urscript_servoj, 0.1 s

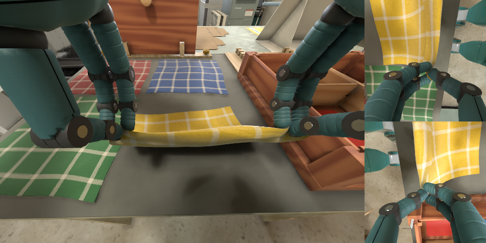R joints 108 61 -97 142 -93 68 -79, 276 -129 117, 0 0 -100, 100 2 0, 0, tips 0 -5 145, 12 5 146, -12 7 147. L joints 104 49 -89 136 -92 74 -71, 278 73 116, 0 0 -100, -100 -2 0, 0, tips 0 13 143, 12 2 144, -12 3 144. Torso joints 469. Base. Head 0 48. Camera 186 0 217, 67 0 -74, 0 -100 0
servoj([1.8778, 1.0591, -1.6912, 2.4744, -1.6172, 1.1933, -1.3740]) # right
rq_move(255) # right
set_thumb([0.000, -0.005, 0.145]) # right
set_index([0.012, 0.005, 0.146]) # right
set_middle([-0.012, 0.007, 0.147]) # right
servoj([1.8168, 0.8589, -1.5588, 2.3728, -1.6068, 1.2872, -1.2349]) # left
rq_move(255) # left
set_thumb([0.000, 0.013, 0.143]) # left
set_index([0.012, 0.002, 0.144]) # left
set_middle([-0.012, 0.003, 0.144]) # left
set_torso([0.469])
set_base([0.000, 0.000, 0.0000])
set_head([-0.0008, 0.8367])

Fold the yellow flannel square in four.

servoj([1.8591, 1.0465, -1.7011, 2.4555, -1.6406, 1.1882, -1.3963]) # right
set_thumb([0.000, 0.020, 0.131]) # right
set_index([0.012, -0.013, 0.137]) # right
set_middle([-0.012, -0.013, 0.136]) # right
servoj([1.8014, 0.8550, -1.5700, 2.3710, -1.6304, 1.2832, -1.2152]) # left
set_thumb([0.000, -0.004, 0.135]) # left
set_index([0.012, 0.016, 0.136]) # left
set_middle([-0.012, 0.016, 0.137]) # left
set_base([0.000, 0.000, -0.0003])
